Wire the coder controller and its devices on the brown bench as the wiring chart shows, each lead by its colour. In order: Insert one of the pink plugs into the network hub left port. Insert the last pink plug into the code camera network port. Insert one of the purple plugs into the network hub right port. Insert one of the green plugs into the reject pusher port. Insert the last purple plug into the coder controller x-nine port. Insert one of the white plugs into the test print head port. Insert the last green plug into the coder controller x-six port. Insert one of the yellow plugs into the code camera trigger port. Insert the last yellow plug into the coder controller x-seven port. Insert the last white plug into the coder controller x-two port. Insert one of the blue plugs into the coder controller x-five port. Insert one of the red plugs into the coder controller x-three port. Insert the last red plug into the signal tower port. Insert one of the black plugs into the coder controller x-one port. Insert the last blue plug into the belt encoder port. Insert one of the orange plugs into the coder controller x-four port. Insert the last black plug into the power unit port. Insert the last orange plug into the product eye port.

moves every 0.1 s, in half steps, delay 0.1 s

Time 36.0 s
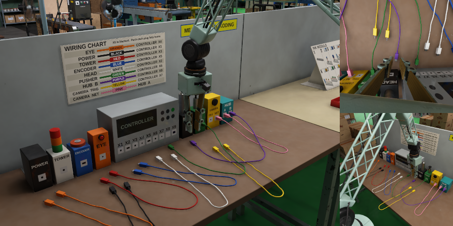C523 R520655586498600505412501453027e570473537

R508544484
R508562484
R508562488
R504548494
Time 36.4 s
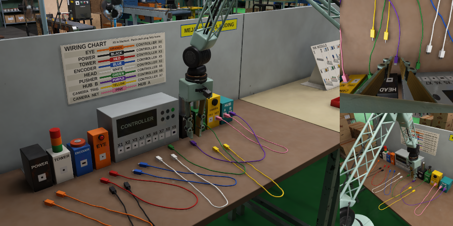C523 R521663584498600505412501453027e568477539

R501530497
R500512500
R500504500
hold
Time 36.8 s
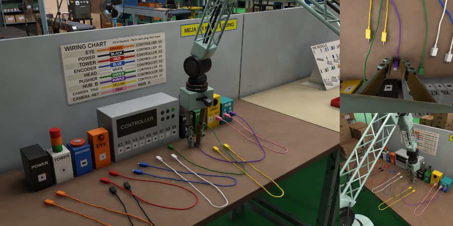C523 R521670583498600505412501453027e565482541

R500500500501500502473
hold
hold
hold
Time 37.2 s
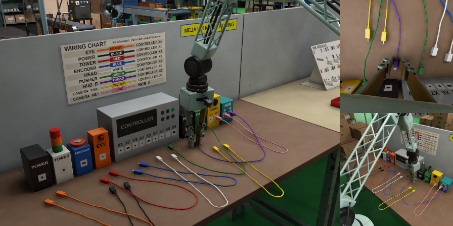C523 R521671583497600505412500453023e565482541

hold
hold
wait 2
R500476500500496500500
R495452498500490500500
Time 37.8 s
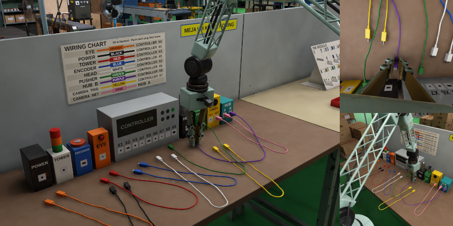C523 R521670583497600505412500453015e565482541

R468440496499484498500
R440450492499480498500
R432472492498480496500
R440488492500484500500
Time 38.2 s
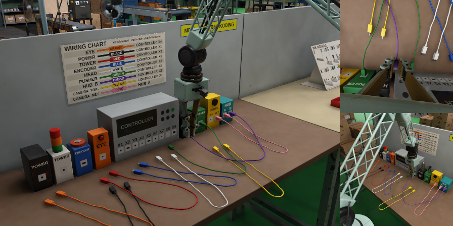C523 R515660582497600505417500444015e566476536

R464504502
R483508507500496504500
R492506508
R494506507
